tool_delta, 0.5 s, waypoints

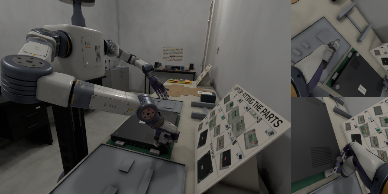R 89 363 500, 2 100 1, 85 -3 52, 13, tips 19 27 107, 17 66 108, 7 45 70, -10 41 63, -22 40 56. L 105 270 966, 1 50 -86, -70 -61 -37, 30, tips 56 -104 74, 27 -143 97, 4 -154 102, -18 -145 97, -40 -123 85. Base. Camera 380, 1 30 95, 100 -3 0

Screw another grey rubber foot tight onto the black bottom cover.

R500501500500500500493t486505500i512494499m500500500r500500499l500500499 L500500500500500500499t501500500i500500500m500501501r500500500l500500500 B500500500
